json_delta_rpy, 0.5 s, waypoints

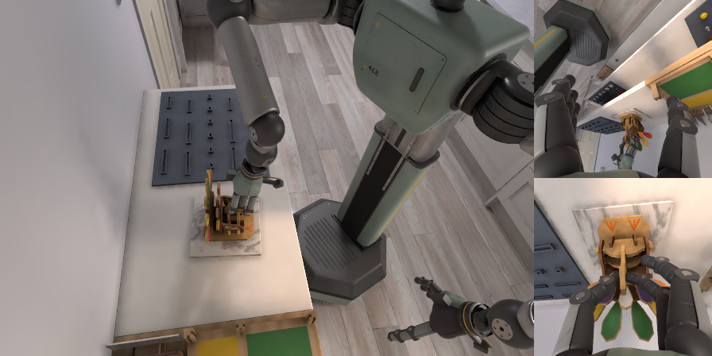R 520 -74 157, 21 -15 -96, 49 87 -3, 1, tips 0 -9 144, 23 33 147, 0 10 143, -23 33 147. L 333 411 184, 10 -41 -90, 97 24 0, 126, tips 0 76 145, 23 -74 147, 0 -74 147, -23 -74 147. Base. Camera 740 371 954, -34 -48 -81, -84 53 4

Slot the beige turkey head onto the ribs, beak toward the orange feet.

{"right": {"position": {"x": -0.7, "y": -0.8, "z": -13.6}, "rotation": {"roll": 0.2, "pitch": -0.5, "yaw": 0.0}, "grip": 0.00, "thumb": {"thumb_x": 0.0, "thumb_y": 6.0, "thumb_z": -2.5}, "index": {"index_x": 0.0, "index_y": 0.5, "index_z": 0.3}, "middle": {"middle_x": 0.0, "middle_y": -5.8, "middle_z": -2.5}, "ring": {"ring_x": 0.0, "ring_y": 0.1, "ring_z": 0.1}}, "left": {"position": {"x": 0.1, "y": -0.3, "z": 0.0}, "rotation": {"roll": 0.1, "pitch": 0.0, "yaw": 0.0}}, "base": {"forward": 0.1, "left": -0.1, "turn_left": 0.0}}
